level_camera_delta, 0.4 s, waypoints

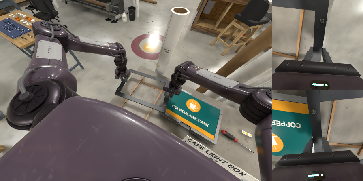R 246 630 317, 0 100 0, -93 0 38, 32. L -102 630 460, 0 100 0, -93 0 38, 32. Base. Head 32 60. Camera 1607, 0 87 49, 100 0 0

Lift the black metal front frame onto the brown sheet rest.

R466505514500518500468 L494505566501518500468 B500500500 E499500
